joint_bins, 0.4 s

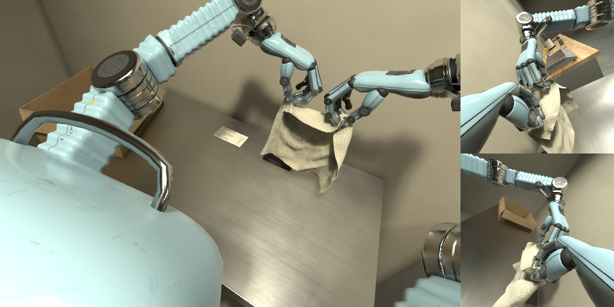R joints 105 50 -49 41 117 -92 -49, 636 -117 1201, 0 0 -100, 26 96 0, 0, tips 17 82 125, 24 98 126, 7 100 127, -11 97 123, -27 100 106. L joints 113 41 -65 38 125 -80 -42, 659 9 1200, -1 0 -100, -34 94 1, 0, tips 17 -82 124, 25 -97 126, 7 -100 126, -11 -96 123, -27 -98 106. Torso joints 329. Camera 135 -91 1462, 66 33 -68, 51 -85 9

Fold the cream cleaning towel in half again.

128 128 128 128 128 128 128 0 128 128 128 128 128 128 128 128 128 128 128 128 128 128 128 128 128 128 128 128 128 128 0 128 128 128 128 128 128 128 128 128 128 128 128 128 128 128 128
